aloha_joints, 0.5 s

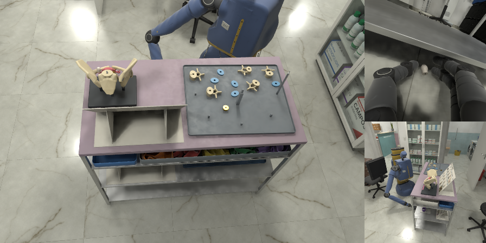R joints 37 40 -91 83 26 -2 130, 807 -85 27, 75 60 -29, 66 -70 26, 32, tips 0 -28 176, 15 26 178, -15 27 178. Torso joints 162. Base. Camera 1729 606 2159, -44 -25 -86, -59 81 6
[0.649, 0.695, -1.587, 1.452, 0.449, -0.040, 2.262, 0.21, 0.000, -0.028, 0.176, 0.015, 0.026, 0.178, -0.015, 0.027, 0.178, 0.162, 0.000, 0.000, 0.000]

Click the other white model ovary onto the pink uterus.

[0.660, 0.680, -1.597, 1.432, 0.450, -0.041, 2.271, 0.21, 0.000, -0.028, 0.177, 0.015, 0.026, 0.178, -0.015, 0.026, 0.178, 0.162, 0.000, 0.000, 0.000]
